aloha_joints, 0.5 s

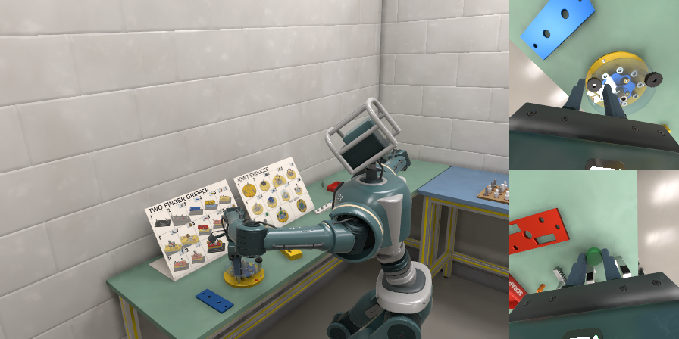R joints 77 105 -99 40 -72 79 44, 84 -813 43, -1 0 -100, -93 36 1, 29. L joints 104 44 -110 103 97 -78 -102, 461 199 77, 1 0 -100, 37 -93 0, 34. Torso joints 318. Base. Camera -166 1295 861, 42 -85 -31, -91 -42 -6
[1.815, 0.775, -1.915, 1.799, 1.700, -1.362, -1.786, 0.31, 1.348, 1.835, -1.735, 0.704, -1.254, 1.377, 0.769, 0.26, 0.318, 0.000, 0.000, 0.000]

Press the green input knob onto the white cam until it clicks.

[1.902, 0.897, -1.878, 1.903, 1.747, -1.458, -1.802, 0.31, 1.271, 2.031, -1.398, 1.165, -1.426, 1.537, 1.015, 0.18, 0.317, 0.000, 0.000, 0.000]
